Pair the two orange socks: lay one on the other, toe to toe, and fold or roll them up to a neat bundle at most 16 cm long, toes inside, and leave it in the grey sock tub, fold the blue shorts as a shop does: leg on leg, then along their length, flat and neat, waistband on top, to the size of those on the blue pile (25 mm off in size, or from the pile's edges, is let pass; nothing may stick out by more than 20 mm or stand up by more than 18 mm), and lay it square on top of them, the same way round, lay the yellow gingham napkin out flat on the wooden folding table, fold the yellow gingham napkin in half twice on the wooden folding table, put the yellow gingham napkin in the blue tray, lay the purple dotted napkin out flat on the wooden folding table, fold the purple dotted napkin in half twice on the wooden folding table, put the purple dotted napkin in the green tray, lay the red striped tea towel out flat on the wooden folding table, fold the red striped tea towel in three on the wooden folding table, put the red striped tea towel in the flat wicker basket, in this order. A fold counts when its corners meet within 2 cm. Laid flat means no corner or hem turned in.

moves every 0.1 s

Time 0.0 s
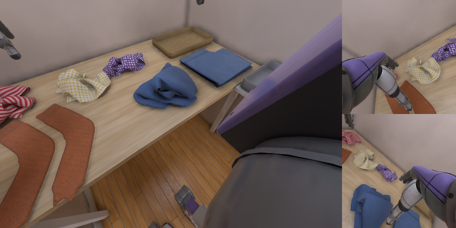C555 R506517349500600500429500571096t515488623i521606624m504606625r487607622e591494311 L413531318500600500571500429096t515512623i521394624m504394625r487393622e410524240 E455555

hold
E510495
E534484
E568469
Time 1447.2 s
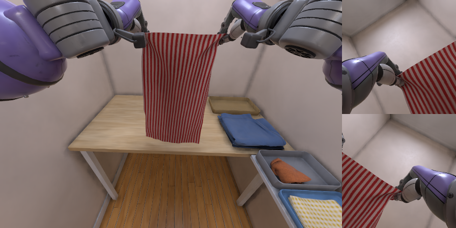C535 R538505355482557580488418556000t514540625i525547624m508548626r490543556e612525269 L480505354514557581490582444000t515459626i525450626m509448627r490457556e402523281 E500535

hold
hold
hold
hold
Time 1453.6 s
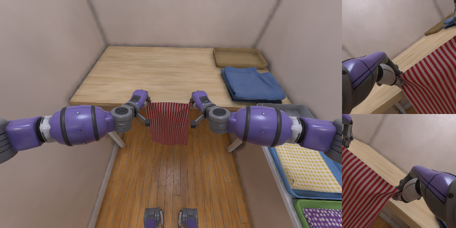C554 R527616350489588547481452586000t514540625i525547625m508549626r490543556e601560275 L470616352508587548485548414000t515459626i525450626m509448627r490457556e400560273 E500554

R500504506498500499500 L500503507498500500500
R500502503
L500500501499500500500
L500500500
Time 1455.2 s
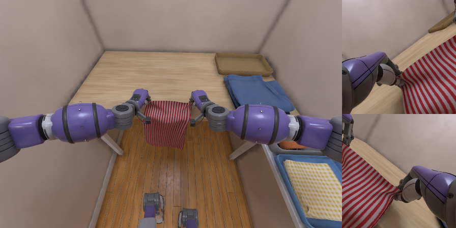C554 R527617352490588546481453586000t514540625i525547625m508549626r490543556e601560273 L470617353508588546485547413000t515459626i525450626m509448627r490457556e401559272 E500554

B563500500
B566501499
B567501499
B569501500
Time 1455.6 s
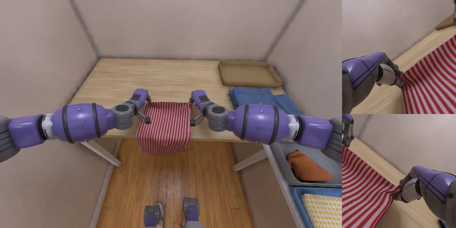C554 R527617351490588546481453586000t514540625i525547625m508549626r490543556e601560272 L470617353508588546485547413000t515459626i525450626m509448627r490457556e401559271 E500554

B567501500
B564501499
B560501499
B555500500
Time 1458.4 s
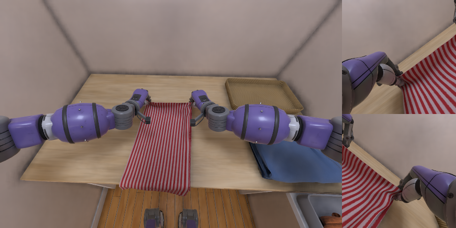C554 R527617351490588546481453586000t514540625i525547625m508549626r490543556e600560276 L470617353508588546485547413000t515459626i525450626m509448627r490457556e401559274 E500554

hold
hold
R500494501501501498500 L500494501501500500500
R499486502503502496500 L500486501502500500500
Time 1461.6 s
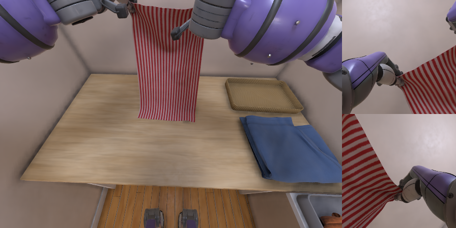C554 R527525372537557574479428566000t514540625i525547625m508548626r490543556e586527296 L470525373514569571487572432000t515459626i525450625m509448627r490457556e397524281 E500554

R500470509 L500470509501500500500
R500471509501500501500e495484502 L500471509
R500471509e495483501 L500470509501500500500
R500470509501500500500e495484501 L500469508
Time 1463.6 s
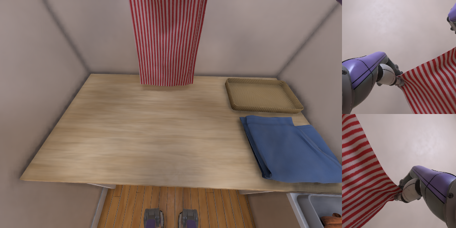C554 R527493382536555576479426564000t514540625i525547625m508548625r490543556e579511297 L470493382514567573488575435000t515459626i525450625m509448627r490457556e406508286 E500554

hold
L500500499
hold
hold
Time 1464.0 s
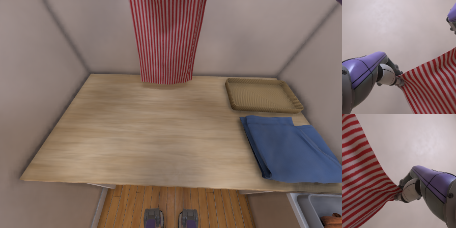C554 R527493382536555576479426564000t514540625i525547625m508548625r490543556e579511297 L470493382514567573487575435000t515459626i525450625m509448627r490457556e406508286 E500554

hold
hold
hold
hold
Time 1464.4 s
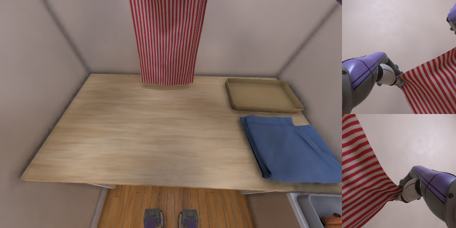C554 R527493382536555576479426564000t514540625i525547625m508548625r490543556e579511297 L470493382514567573487575435000t515459626i525450625m509448627r490457556e406508286 E500554

hold
hold
hold
hold
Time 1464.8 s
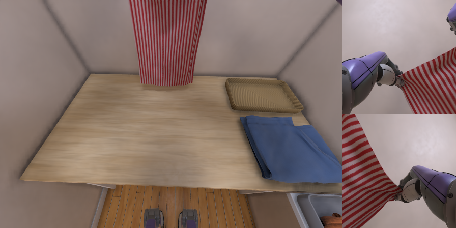C554 R527493382536555576479426564000t514540625i525547625m508548625r490543556e579511297 L470493382514567573488575435000t515459626i525450625m509448627r490457556e406508286 E500554

hold
hold
hold
hold
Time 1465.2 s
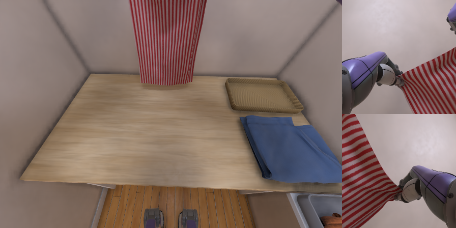C554 R527493382536555576479426564000t514540625i525547625m508548625r490543556e579511297 L470493382514567573488575435000t515459626i525450625m509448627r490457556e406508286 E500554

hold
hold
hold
hold
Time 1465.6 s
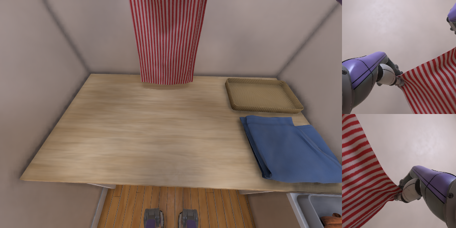C554 R527493382536555576479426564000t514540625i525547625m508548625r490543556e579511297 L470493382514567573488575435000t515459626i525450625m509448627r490457556e406508286 E500554

hold
hold
hold
hold
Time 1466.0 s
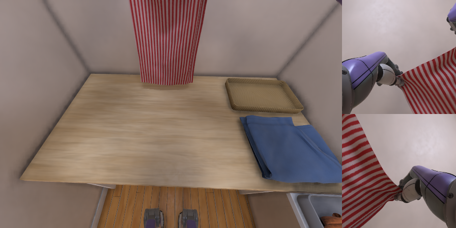C554 R527493382536555576479426564000t514540625i525547625m508548625r490543556e579511297 L470493382514567573488575435000t515459626i525450625m509448627r490457556e406508286 E500554

hold
hold
hold
hold
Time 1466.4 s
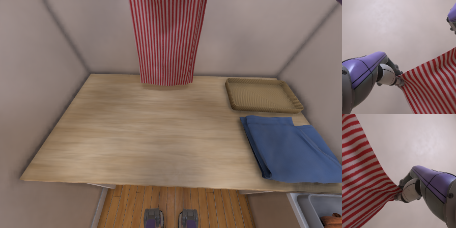C554 R527493382536555576479426564000t514540625i525547625m508548625r490543556e579511297 L470493382514567573488575435000t515459626i525450625m509448627r490457556e406508286 E500554

hold
hold
R500504497 L500504497
R501508493 L499508494
R502513489 L498512491
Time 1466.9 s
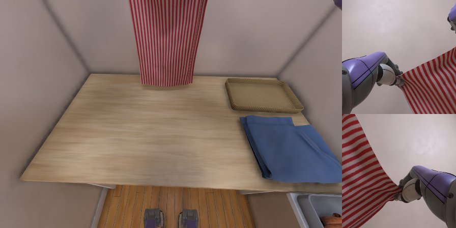C554 R528495380536555576479426564000t514540625i525547625m508548625r490543556e580512297 L469495380514567573488575435000t515459626i525450625m509448627r490457556e405509285 E500554

R502516487 L497515489
R502519486 L498518488e489506492
R501518485 L498518487
R501518485 L499517486
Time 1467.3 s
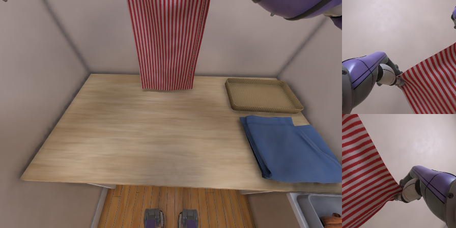C554 R528503374535555576479426563000t514540625i525547625m508548625r490543556e584516296 L469503375514566573488575435000t515459626i525450625m509448627r490457556e400512282 E500554

R501518486 L499519486
R500517486e506506497 L499518486
R500518486e506505497 L500519486
R500518486 L500518486
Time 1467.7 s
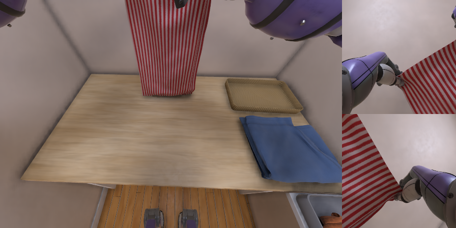C554 R529511368535555576479426563000t514540625i525547625m508548625r490543556e587519295 L468511369514566573488575435000t515459626i525450625m509448627r490457556e396516279 E500554

R500519486 L501519486
R501516485 L500517486
R500517486 L500518486
R500518486 L500518486
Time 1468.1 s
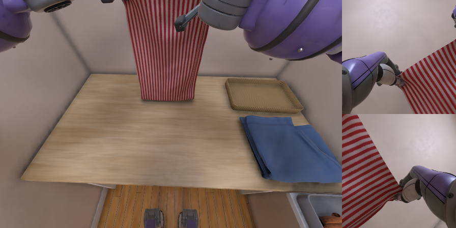C554 R529519362535555576479426563000t514540625i525547625m508548625r490543556e590523294 L468519363514566573488575435000t515459626i525450625m509448627r490457556e393521276 E500554

R500518486500501500500 L501518485
R501518486e503506498 L501518486
R500518486e504506498 L500518486
R500519486e503508498 L500518486
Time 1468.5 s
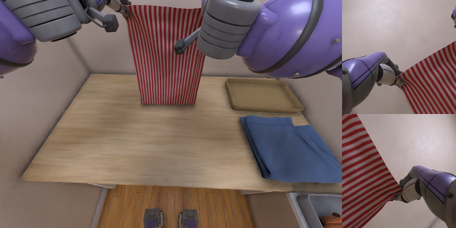C554 R529527355536555576479426563000t514540625i525547625m508548625r490543556e591527293 L469526357514566573488575435000t515459626i525450625m509448627r490457556e391525274 E500554

R500518486e502509498 L500518486
R500517486e502508498 L501518486
R500518486e502509499 L500518486
R501519486e502510499 L500518486
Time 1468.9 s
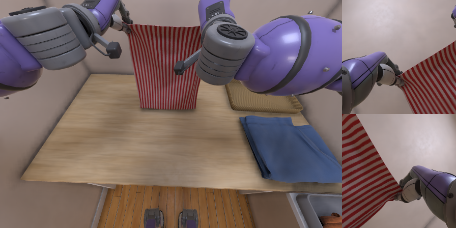C554 R529534349536555576479426564000t514540625i525547625m508548625r490543556e592531292 L469534350514567573488575435000t515459626i525450625m509448627r490457556e389528271 E500554

R500518487 L501517486
R500513489 L501514488e497503495
R500510492 L500511492
R500505496 L499506496
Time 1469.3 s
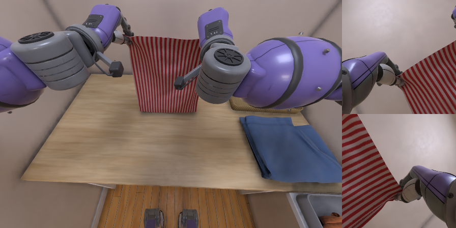C554 R529540345536555576479426564000t514540625i525547625m508548625r490543556e593534291 L469540346514566573488575435000t515459626i525450625m509448627r490457556e387530269 E500554

hold
hold
R500500500
hold
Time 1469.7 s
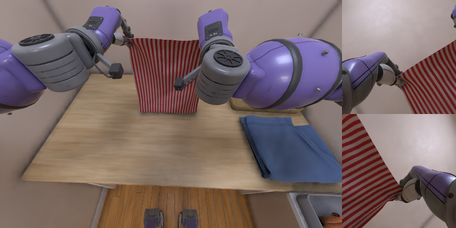C554 R529540345536555576479426564000t514540625i525547625m508548625r490543556e593535291 L469540346514567573488575435000t515459626i525450625m509448627r490457556e387531269 E500554

hold
hold
hold
hold
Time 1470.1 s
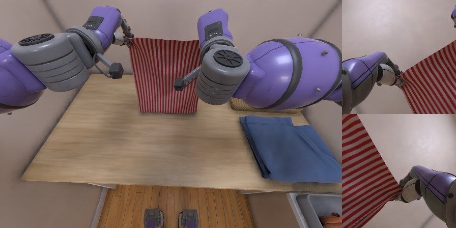C554 R529540345536555576479426564000t514540625i525547625m508548625r490543556e593535291 L469540346514567573488575435000t515459626i525450625m509448627r490457556e387531269 E500554

hold
hold
hold
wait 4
L500500501
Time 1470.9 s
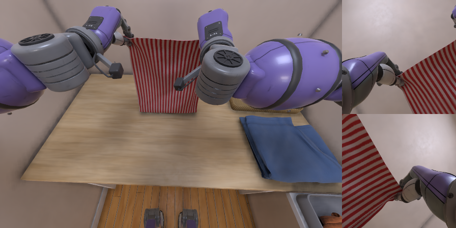C554 R529540345536555576479426564000t514540625i525547625m508548625r490543556e593535291 L469540346514567573488575435000t515459626i525450625m509448627r490457556e387531269 E500554

R500500502 L500500502 B498500500
R500500503 L501500503 B497500500
R500500504 L501500503 B495500500
R500500505 L500500505 B494500500
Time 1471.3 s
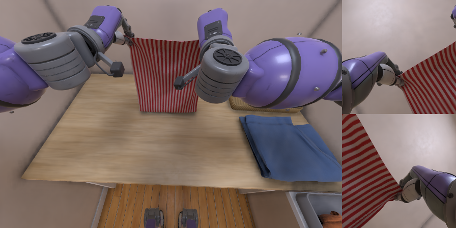C554 R529540346536555576479426564000t514540625i525547625m508548625r490543556e593535291 L469540347514567573487575435000t515459626i525450625m509448627r490457556e388531269 E500554

R500500507 L500500507 B493500500
R501500508 L500499509 B492500501
R501500510 L501500510 B490501501
R501500511 L501500511 B489501500
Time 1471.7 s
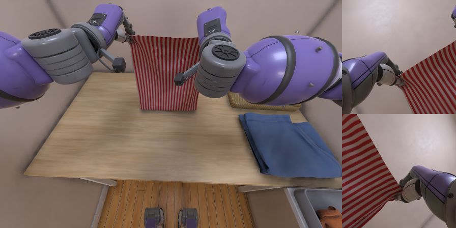C554 R529540350536555575479426564000t514540625i525547625m508548625r490543556e593535291 L469540351514567573487574434000t515459626i525450625m509448627r490457556e389531271 E500554

R500499511 L500499511 B488500500
R500500513 L500499513 B487500501
R501500513 L501499513 B486500501
R501500514e500497501 L501500515 B485501500
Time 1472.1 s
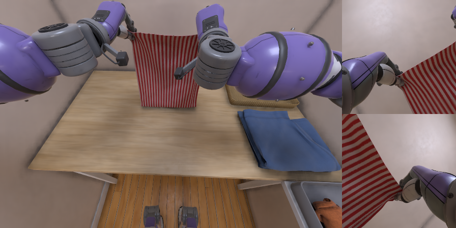C554 R529540355536555575479426564000t514540625i525547625m508548625r490543556e592535291 L469540356514567573487574434000t515459626i525450625m509448627r490457556e390531273 E500554

R501499515e499496501 L501500515e505497507 B485501500
R501499515e499498501 L501500516 B484501501
R501500516e498499501 L501500517 B483500501
R501501517 L501500516 B483500500
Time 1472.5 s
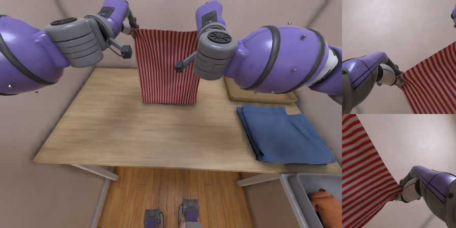C554 R530540362536555575479426564000t514540625i525547625m508548625r490543556e592534292 L470540363514567573487574434000t515459626i525450625m509448627r490457556e393531276 E500554

R502499516 L501499515 B484500500
R501500517 L501500517 B483501501
R501500517 L501500517 B483501501
R500500515 L501500516 B483500501
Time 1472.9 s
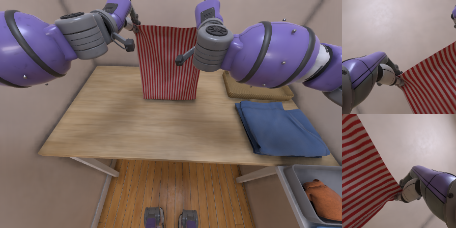C554 R530540369536555575479426564000t514540625i525547625m508548625r490543556e590534293 L470540370514567573488574434000t515459626i525450625m509448627r490457556e396531279 E500554

R501500515 L501500516 B483500501
R502500515 L501500516 B484500500
R501500516e496496503 L501500515500501500500 B485501500
R501500515 L500501515 B486501500
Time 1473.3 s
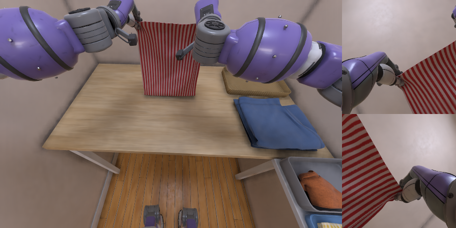C554 R531540376536555575479426564000t514540625i525547625m508548625r490543556e588534294 L471540377515567573487574434000t515459626i525450625m509448627r490457556e398531282 E500554

R500499513 L501500514 B486501501
R501500513 L501499513 B487500501
R501501512 L501500511e506496505 B488500501
R501500511 L501500511 B489500500
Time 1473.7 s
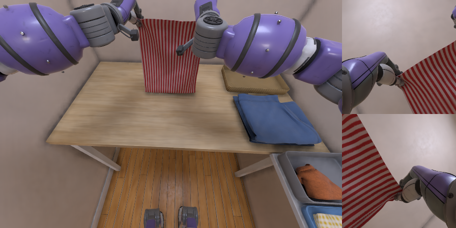C554 R531540382536555575479426564000t514540625i525547625m508548625r490543556e587533295 L471540383515567573487574434000t515459626i525450625m509448627r490457556e401531285 E500554

R501500509 L500500510 B490500500
R500501508 L500501508 B492500500
R500500507 L501499507 B493500500
R501500506500501500500 L501499506 B494500500
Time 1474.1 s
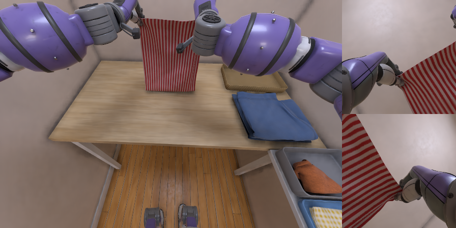C554 R531540385536555575479426564000t514540625i525547625m508548625r490543556e585534296 L471540387515567573487574434000t515459626i525450625m509448627r490457556e403531287 E500554

R501500504 L500500505 B495500501
R500500503 L500500503
B499501500
hold
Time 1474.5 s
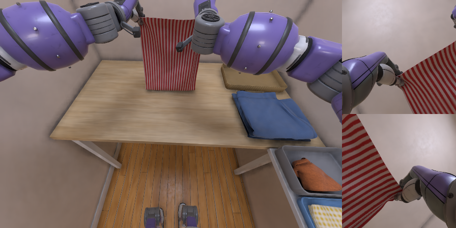C554 R531540387537555575480426564000t514540625i525547625m508548625r490543556e585534296 L471540388515567573487574435000t515459626i525450625m509448627r490457556e404531287 E500554

hold
hold
hold
hold
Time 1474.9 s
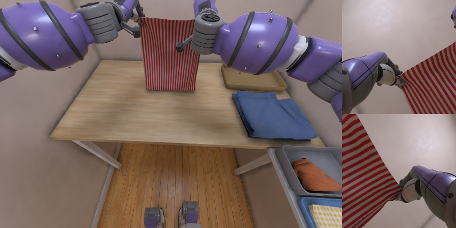C554 R531540387537555575480426564000t514540625i525547625m508548625r490543556e585534296 L471540388515567573487574435000t515459626i525450625m509448627r490457556e404531287 E500554

hold
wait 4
Re501505502
R500503496 L500503496
R500508491 L500508491
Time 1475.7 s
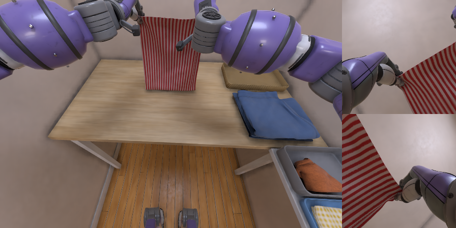C554 R531540385537555575480426564000t514540625i525547625m508548625r490543556e585533296 L471539387515567573487574434000t515459626i525450625m509448627r490457556e404530286 E500554

R499507487 L499508487
R499516483 L499517483
R499517482 L499517482
R499516482e506507495 L499517482
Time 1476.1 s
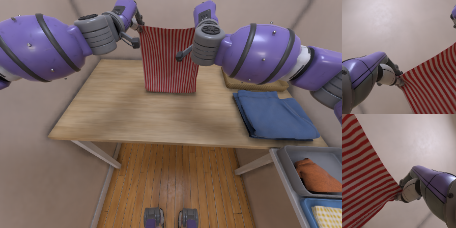C554 R531545378537555575480426564000t514540625i525547625m508548625r490543556e588537294 L471545380515567573487575435000t515459626i525450625m509448627r490457556e400534283 E500554

R499517482e505506496 L500516482
R499516482e504507496 L500516482
R498518482e504509496 L499518483
R499516482 L498517483
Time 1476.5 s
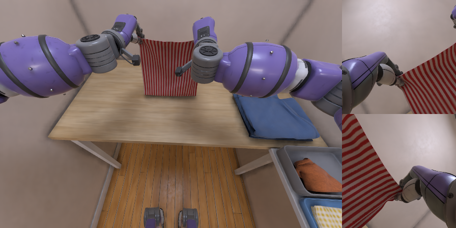C554 R530552371536555575480426564000t514540625i525547625m508548625r490543556e589540292 L471552372515567573487575435000t515459626i525450625m509448627r490457556e397539279 E500554

R499517482 L498517483
R499517482 L499516482
R499516482 L499517483e494505492
R500516482 L499517483
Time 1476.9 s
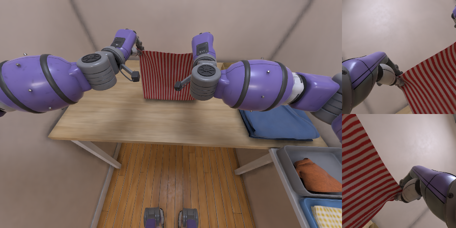C554 R530559363537555575480426564000t514540625i525547625m508548625r490543556e591545290 L470559365515567573487575435000t515459626i525450625m509448627r490457556e394542275 E500554

R499518482 L499518483
R499518483e501508496 L499518483
R499519484e501508497 L499518484
R499519484e500510496 L499519484
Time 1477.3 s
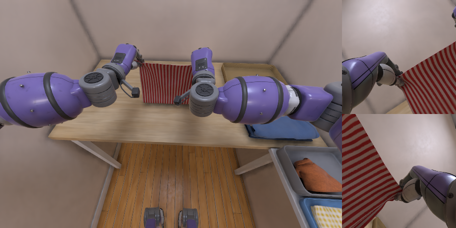C554 R530567355536555575480426564000t514540625i525547625m508548625r490543556e591549289 L470567358515566573487575435000t515459626i525450625m509448627r490457556e392546272 E500554

R499519484e500512496 L500520484
R499518484e500511496 L500518484
R499519484e500511496 L500519483
R499518484e499510495 L499518483
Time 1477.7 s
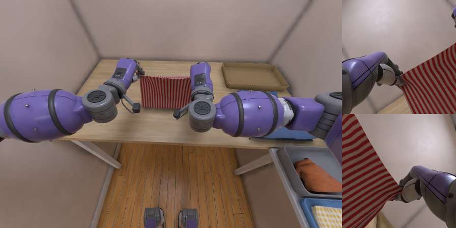C554 R530575348537555575480426564000t514540625i525547625m508548625r490543556e591554287 L470575350515567573487575435000t515459626i525450625m509448627r490457556e391550268 E500554

R499518484e499511495 L499519483
R499519484e499512495 L500519484
R500519484e499512495 L500519484
R499518484e499511495 L499518484
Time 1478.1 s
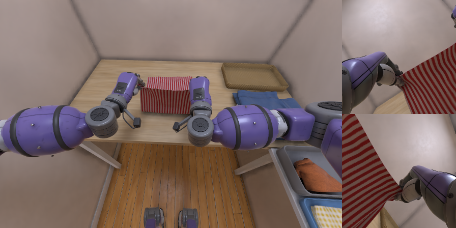C554 R529583341537555575480426564000t514540625i525547625m508548625r490543556e591559284 L470583343515567573487575435000t515459626i525450625m509448627r490457556e390553264 E500554

R499519484 L499519485
R499519485e499516491 L499519485
R500520485e500520487 L499519485
R500519485e500522485 L499519485
